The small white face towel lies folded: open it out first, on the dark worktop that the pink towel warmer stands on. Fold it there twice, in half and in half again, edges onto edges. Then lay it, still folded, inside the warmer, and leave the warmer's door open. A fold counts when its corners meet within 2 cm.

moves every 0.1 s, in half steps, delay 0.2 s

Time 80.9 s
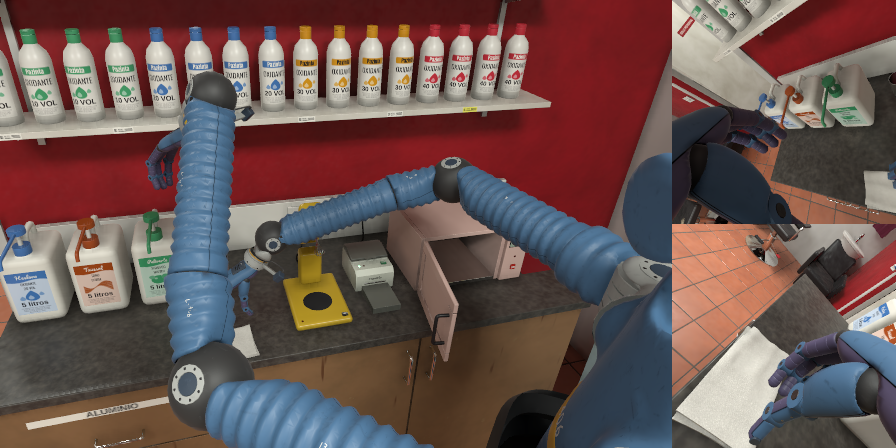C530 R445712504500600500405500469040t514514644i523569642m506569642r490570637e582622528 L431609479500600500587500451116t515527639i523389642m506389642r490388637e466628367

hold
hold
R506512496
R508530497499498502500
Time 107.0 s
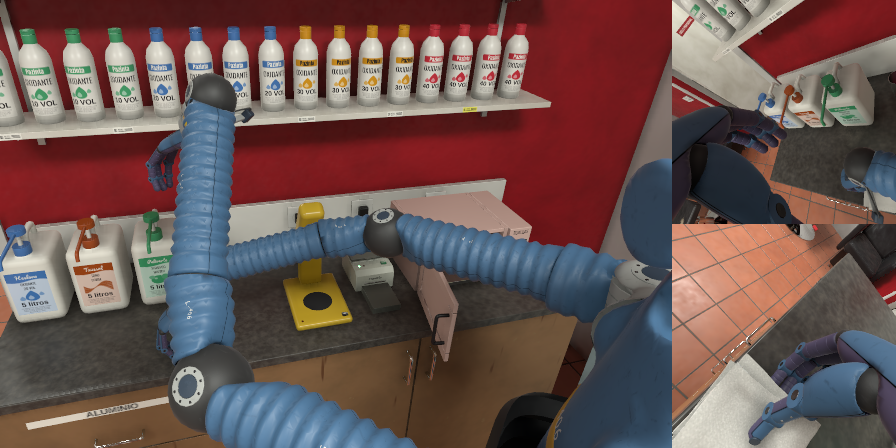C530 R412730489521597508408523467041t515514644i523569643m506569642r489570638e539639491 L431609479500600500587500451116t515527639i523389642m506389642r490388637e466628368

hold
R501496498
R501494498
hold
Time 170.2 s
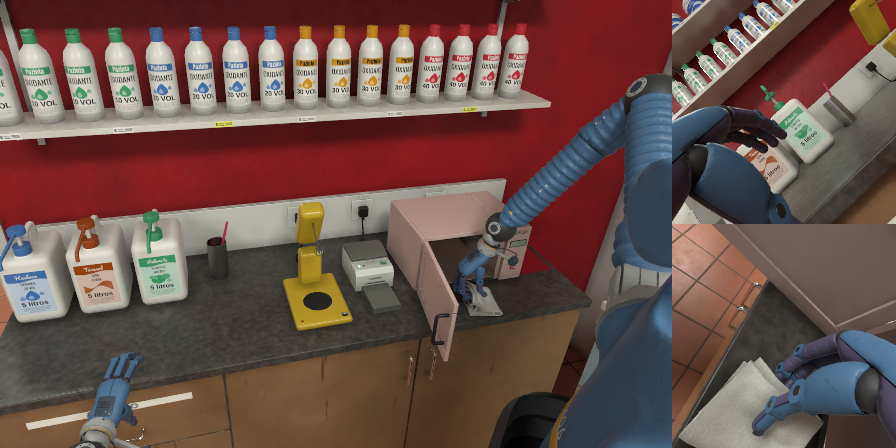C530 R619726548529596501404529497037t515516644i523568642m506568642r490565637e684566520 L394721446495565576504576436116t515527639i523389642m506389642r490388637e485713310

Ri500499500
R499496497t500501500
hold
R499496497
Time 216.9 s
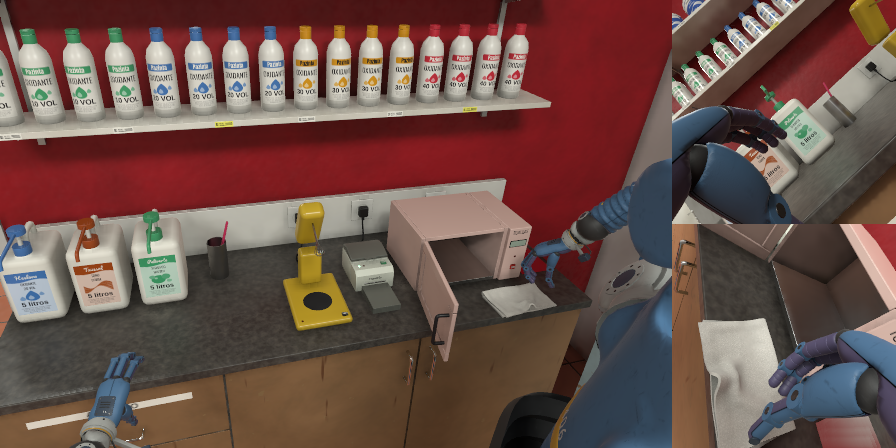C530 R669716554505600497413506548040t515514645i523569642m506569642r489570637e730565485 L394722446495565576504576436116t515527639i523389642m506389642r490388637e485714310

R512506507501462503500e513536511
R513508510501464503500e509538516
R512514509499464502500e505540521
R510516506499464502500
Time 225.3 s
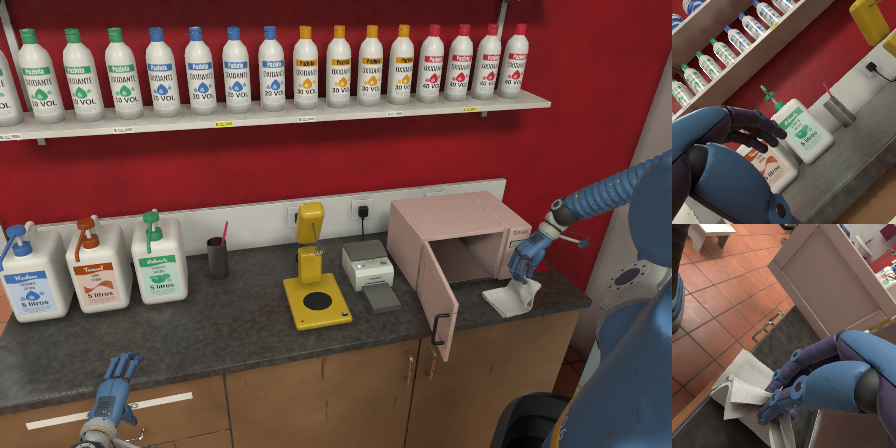C530 R654715553502600500406502466005t515532644i522552641m506552641r489548637e728577496 L394721446495565576504576436116t515527639i523389642m506389642r490388637e485713310

R471526487505498493500t501510499i500495498
R478518489504498495500m500497499r500499500
R486510492501498496500m500497500
R494502493i499494499
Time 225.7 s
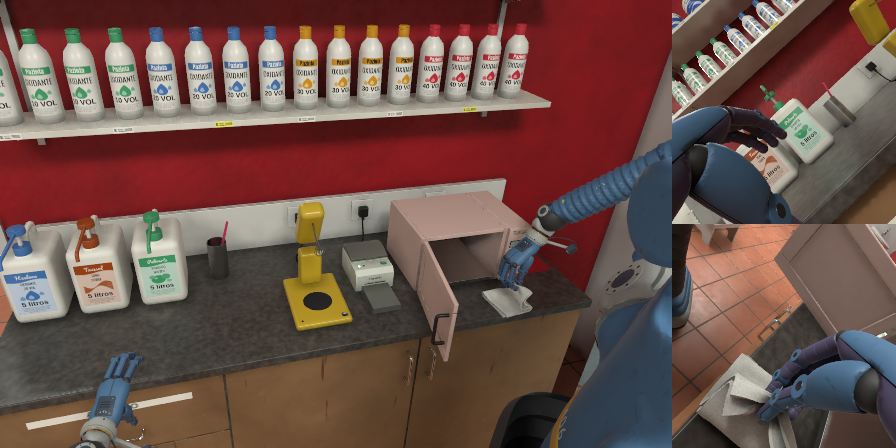C530 R648721551508600503407509464005t515532644i523552641m506552641r489548637e723578501 L394722446495565576504576436116t515527639i523389642m506389642r490388637e485714310

Ri499494498r500499500
Rt501511499m500497499
R501496498i499494498m500496499r500499500
hold
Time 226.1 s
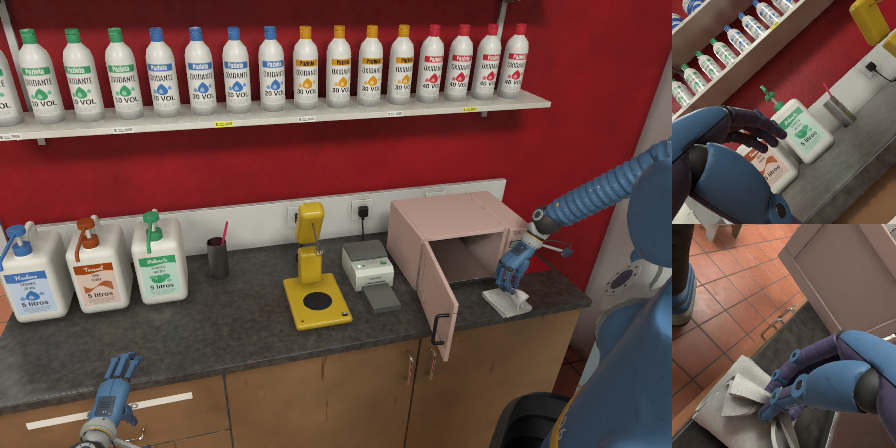C530 R646722551510599503407510464004t515533644i523551642m506551642r489546637e722578502 L394721446495565576504576436116t515527639i523389642m506389642r490388637e485714310

Rr500499500
R498500495i499493497
R492504493t500512499
R487512490501500498500
R480518490
R480520490503500497500
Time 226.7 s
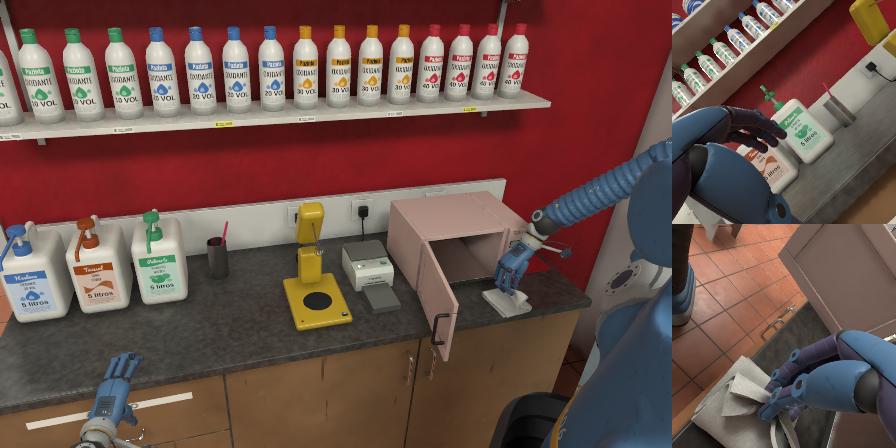C530 R645723550510599503407510464003t515533644i524551642m506551642r489546637e721579504 L394721446495565576504576436116t515527639i523389642m506389642r490388637e485714310

R485518490503500497500
R490512492501500496500
R493508495i498494498
R497502497501500498500
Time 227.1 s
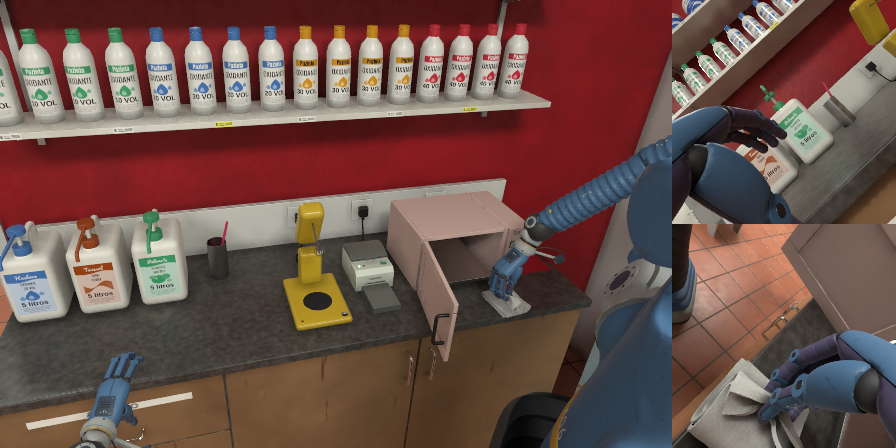C530 R642728549512599505408513464003t515533644i524551642m506551642r489546637e717580507 L394722446495565576504576436116t515527639i523389642m506389642r490388637e485714310

hold
hold
hold
Rt501509500i499495498m500498499r500501500
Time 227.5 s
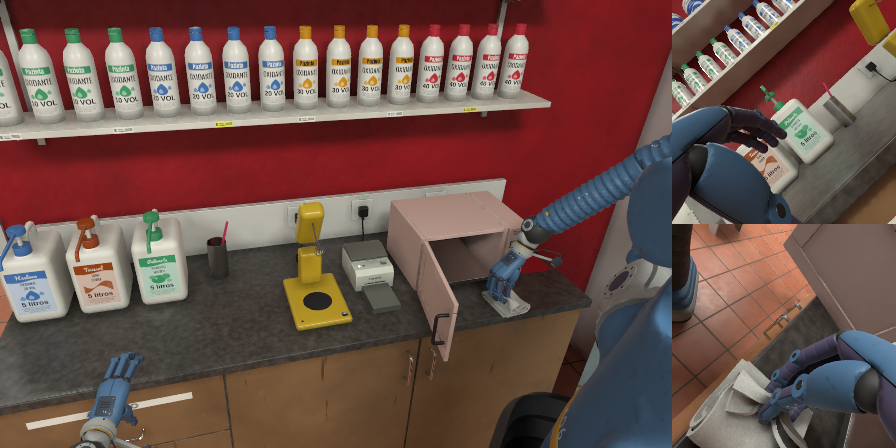C530 R641729548513599505408514464003t515533644i523551642m506551642r489546637e717580508 L394721446495565576504576436116t515527639i523389642m506389642r490388637e485714310

Rt500498501i500505500m500506500r500511501
Rt500484501i500516500m500516500r500517500
Rt500478500i500520500r500520500
Rt500480499i500516500m500515500
Rt500490499r500511500
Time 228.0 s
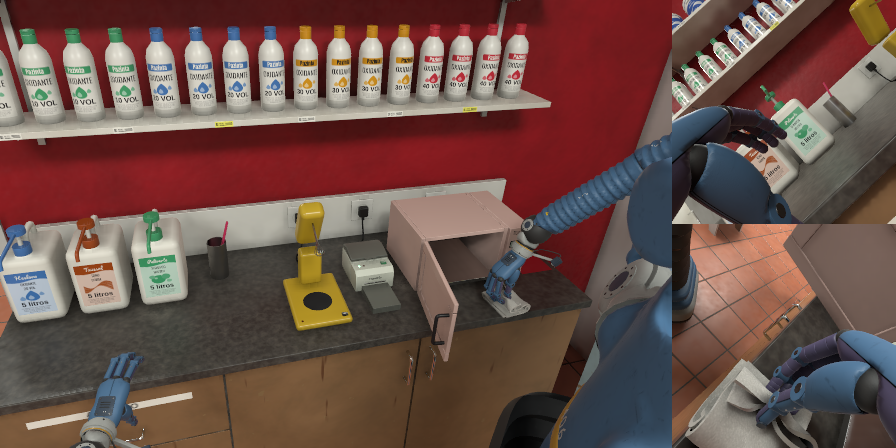C530 R641729548513599505408514464030t515520645i523565642m506564642r489562638e717580508 L394721446495565576504576436116t515527639i523389642m506389642r490388637e485714310

Rt500498500i500502500
hold
R500496496
hold
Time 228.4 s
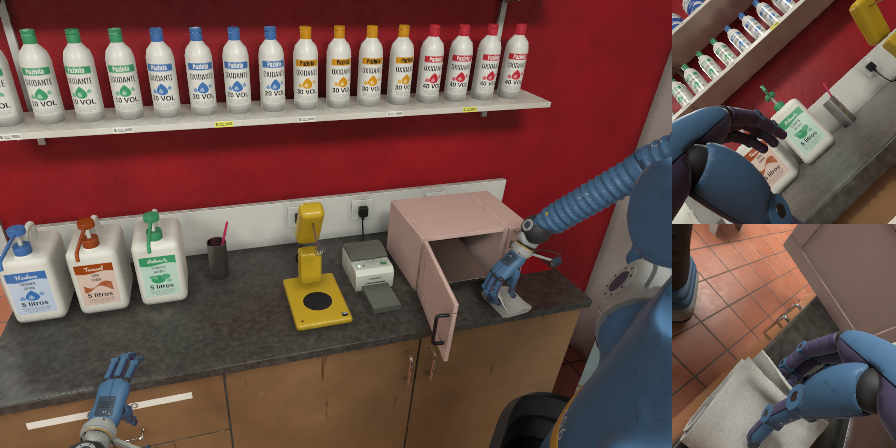C530 R641729548513599505408514464046t515511644i523572642m506572642r489572638e717580508 L394721446495565576504576436116t515527639i523389642m506389642r490388637e485714310

R497494497
R495492496e501510503
R493490495
R488488491
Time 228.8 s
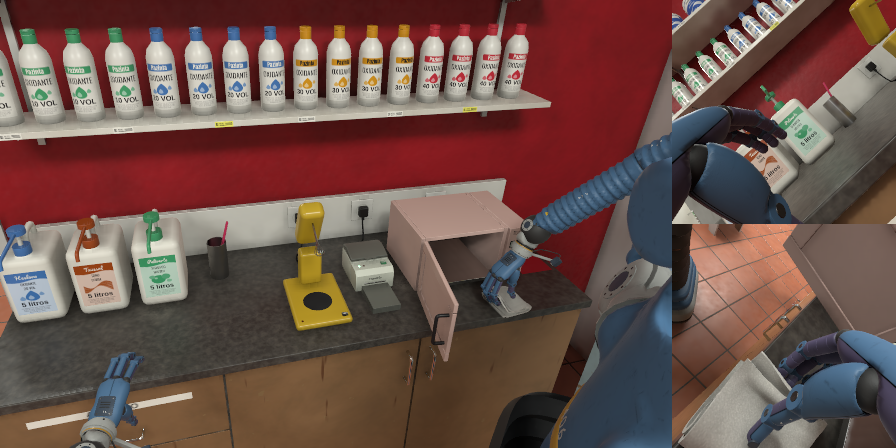C530 R640728548513599505408514464046t515511644i523572642m506572642r489572638e717580508 L394721446495565576504576436116t515527639i523389642m506389642r490388637e485714310

R484486492
R485486490
R488488491
R491490495
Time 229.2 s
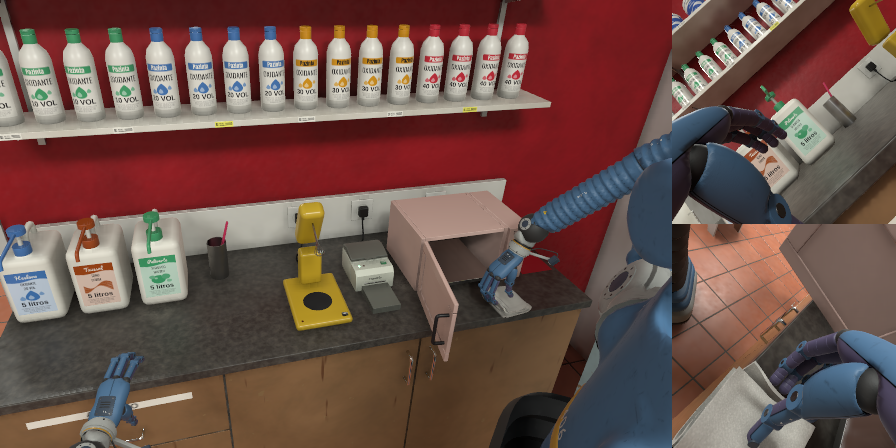C530 R637726547513599505408514464046t515511644i523572642m506572642r489572638e716579508 L394721446495565576504576436116t515527639i523389642m506389642r490388637e485714310

R495492496
hold
hold
R495496496502502494500
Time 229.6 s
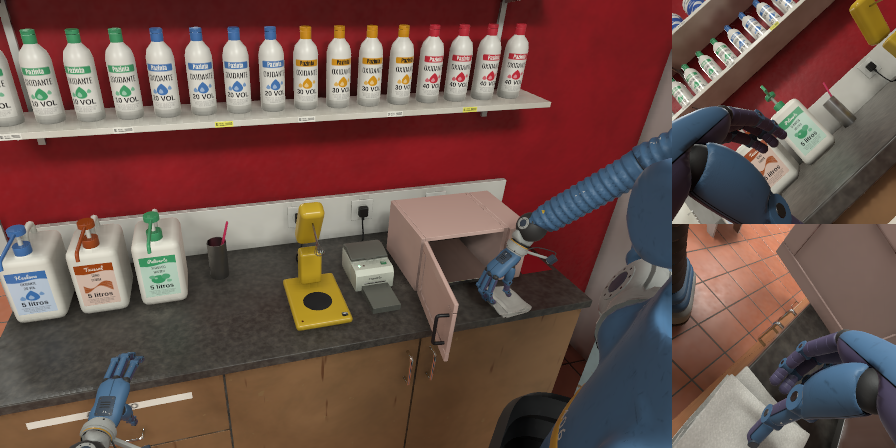C530 R636726546513599505408514464046t515511644i523572642m506572642r489572638e716579508 L394721446495565576504576436116t515527639i523389642m506389642r490388637e485714310

R490498492504504489500
R485500490507506481500e451480526
R479502488509510478500e438476532
R481508488509508476500e428478536
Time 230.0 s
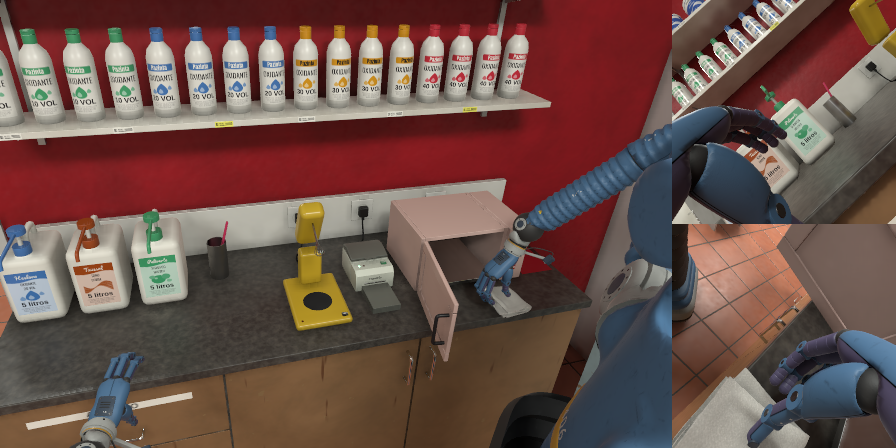C530 R635726546521598507408522467046t515511644i523572642m506572642r489572638e710575510 L394721446495565576504576436116t515527639i523389642m506389642r490388637e485714310

R488518491509504478500e420484540
R498520495505502483500e431492533
R505516498504500489500
R513508501502500494500
